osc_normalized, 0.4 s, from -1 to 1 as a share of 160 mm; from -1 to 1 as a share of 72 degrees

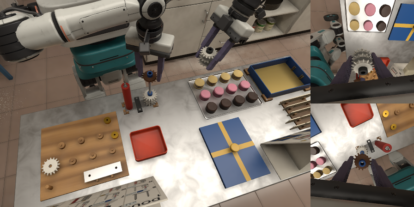R 354 98 1066, 0 0 -100, -64 -77 0, 56. L 381 298 1083, 4 -42 -91, 100 8 0, 56. Base. Camera 741 -61 1573, -46 22 -86, 40 92 2

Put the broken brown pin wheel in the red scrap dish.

[0.236, -0.108, 0.091, 0.001, 0.000, 0.053, 0.35, 0.000, 0.000, 0.000, 0.000, 0.000, 0.000, 0.27, 0.000, 0.000, 0.000]
